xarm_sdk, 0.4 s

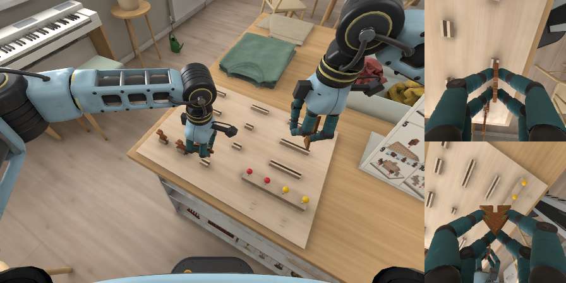R 398 -201 241, 0 0 -100, -100 0 0, 29, tips 19 -22 130, 19 23 131, -19 7 131, -19 -4 131. L 433 27 105, 0 0 -100, -93 36 0, 0, tips 19 9 130, 19 -7 130, -19 -9 131, -19 8 131. Base. Head 0 55. Camera 126 -1 580, 57 0 -82, 0 -100 0
right.set_servo_cartesian([397.8, -200.8, 240.5, -179.9, -0.1, -90.1])
right.set_gripper_position(221)
right.move_thumb(18.7, -22.1, 130.4)
right.move_index(18.6, 23.0, 130.7)
right.move_middle(-18.6, 7.0, 131.2)
right.move_ring(-18.6, -4.1, 131.3)
left.set_servo_cartesian([433.0, 27.5, 104.7, 180.0, -0.2, -111.4])
left.set_gripper_position(3)
left.move_thumb(18.7, 9.1, 130.1)
left.move_index(18.6, -7.5, 130.4)
left.move_middle(-18.6, -8.6, 130.5)
left.move_ring(-18.6, 8.1, 130.7)
base.move(0.0, 0.0, 0.0)
head.move(0.0, 55.1)

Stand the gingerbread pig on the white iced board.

right.set_servo_cartesian([398.0, -200.5, 240.6, -179.9, -0.2, -90.1])
right.set_gripper_position(109)
right.move_thumb(18.7, -14.7, 128.5)
right.move_index(18.6, 11.0, 127.6)
right.move_middle(-18.6, -6.0, 125.1)
right.move_ring(-18.6, 9.6, 124.5)
left.set_servo_cartesian([425.9, 66.0, 140.0, 179.6, -0.1, -69.1])
left.set_gripper_position(4)
left.move_thumb(18.7, -1.9, 125.0)
left.move_index(18.6, 9.4, 121.2)
left.move_middle(-18.6, 9.5, 121.1)
left.move_ring(-18.6, -10.9, 120.5)
base.move(0.0, -0.1, 0.0)
